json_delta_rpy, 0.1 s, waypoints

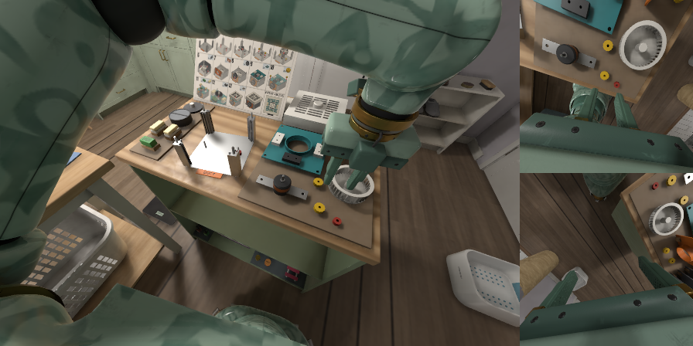R 419 -359 1113, 0 0 -100, 50 87 0, 110. L 413 -79 1000, 0 1 -100, -4 -100 -1, 31. Base. Head 14 51. Camera 186 19 1261, 61 16 -78, 25 -97 0

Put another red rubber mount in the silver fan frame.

{"right": {"position": {"x": 0.0, "y": -0.1, "z": 0.0}}, "left": {"position": {"x": -10.9, "y": -18.1, "z": -13.4}, "rotation": {"roll": -0.6, "pitch": 0.0, "yaw": -0.7}}}
